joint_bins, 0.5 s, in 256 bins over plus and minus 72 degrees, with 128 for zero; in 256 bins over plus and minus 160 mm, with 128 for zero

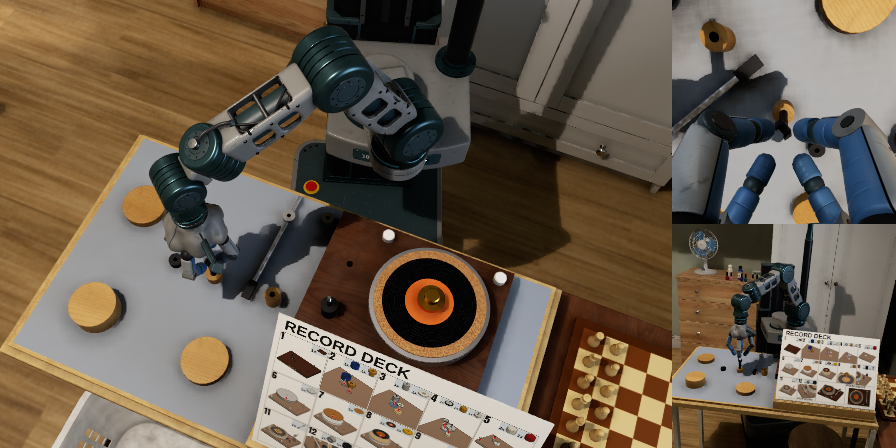R joints -14 72 26 95 0 60 44, 439 -307 883, 0 1 -100, -21 -98 0, 32, tips 0 -25 158, 25 0 157, 0 26 157, -25 0 157. Torso joints 527. Base. Camera 950 -46 2053, -45 -2 -89, -7 100 1

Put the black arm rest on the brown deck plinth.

127 129 133 131 128 121 133 50 128 128 128 128 128 128 128 128 128 128 128 128 128 128 128 128
